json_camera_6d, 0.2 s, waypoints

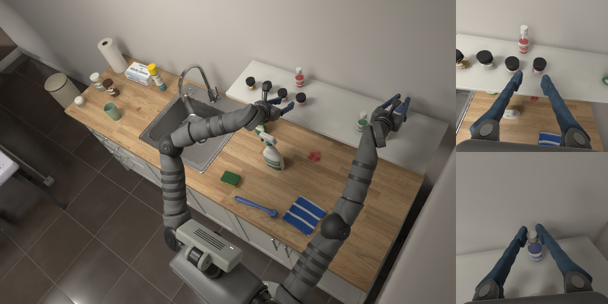R 645 -192 1316, 63 -56 53, 77 41 -49, 18. L 231 -199 1450, 61 -30 73, 77 43 -47, 44. Camera 2527, -23 -53 -81
{"right": {"position": [0.645, -0.192, 1.316], "rotation": [-0.056, -0.718, -0.694, 0.771, 0.411, -0.487], "gripper": 0.018}, "left": {"position": [0.231, -0.199, 1.450], "rotation": [0.170, -0.854, -0.492, 0.772, 0.426, -0.472], "gripper": 0.044}}

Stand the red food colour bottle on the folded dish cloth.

{"right": {"position": [0.645, -0.192, 1.317], "rotation": [-0.056, -0.717, -0.695, 0.770, 0.412, -0.487], "gripper": 0.010}, "left": {"position": [0.247, -0.262, 1.464], "rotation": [0.083, -0.823, -0.562, 0.781, 0.404, -0.477], "gripper": 0.044}}
